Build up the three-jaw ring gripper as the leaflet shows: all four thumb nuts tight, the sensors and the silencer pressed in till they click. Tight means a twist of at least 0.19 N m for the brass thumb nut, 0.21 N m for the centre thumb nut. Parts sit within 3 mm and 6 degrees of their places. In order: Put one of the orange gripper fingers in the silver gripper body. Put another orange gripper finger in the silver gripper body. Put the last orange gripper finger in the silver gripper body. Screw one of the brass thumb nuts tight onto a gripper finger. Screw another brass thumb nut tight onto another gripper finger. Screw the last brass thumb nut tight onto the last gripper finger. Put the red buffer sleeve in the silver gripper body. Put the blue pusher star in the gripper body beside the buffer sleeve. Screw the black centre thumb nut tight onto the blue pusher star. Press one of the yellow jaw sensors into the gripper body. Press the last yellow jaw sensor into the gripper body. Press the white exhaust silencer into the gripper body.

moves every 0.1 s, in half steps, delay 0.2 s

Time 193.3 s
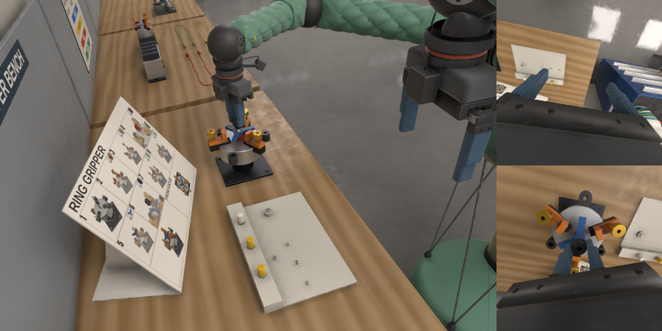C537 R480629469500600500563500423027e544589578 L555576351500600501524501403110e661541285

hold
R501500502500546500500
R501500502500594500500
R502500503500610500500e497496492
R502500503500610500500
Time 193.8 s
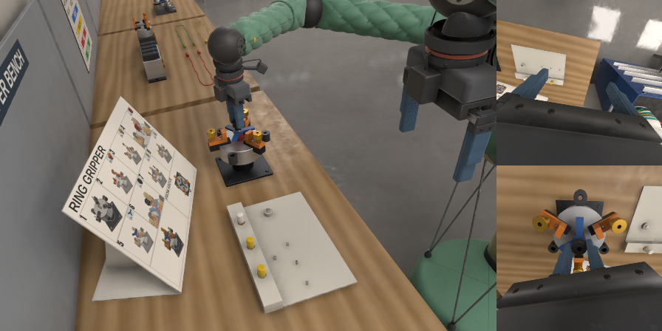C537 R480630470500600500543500410027e544590578 L555576351500600501524501403110e661541285

R502500503500610500500
R501500502500614500500
R501500502500614500500e496496491
R503500500500614500500
R501500502500612500500
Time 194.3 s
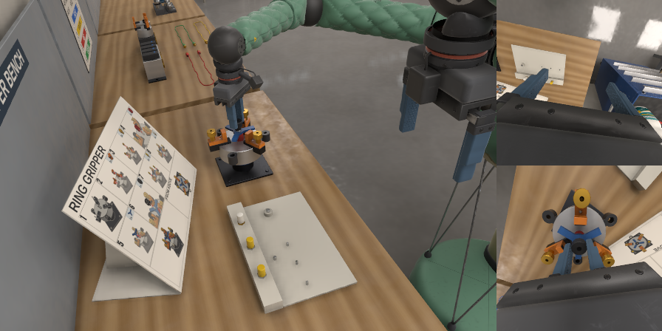C537 R480630470500600500445500417027e544588578 L555576351500600501524501403110e661541285

R501500502500610500500e496496491
R501500502500610500500
R501500502500614500500
R501500502500612500500e495492486
R501500502500610500500
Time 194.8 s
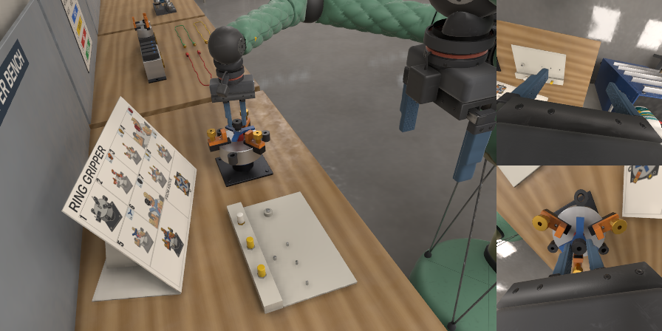C537 R480630470500600500400500507027e544585579 L555576351500600501524501403110e661541285

R501500502500612500500
R501500502500612500500
R501500502500612500500e496494491
R501500502500612500500
R501500502500612500500
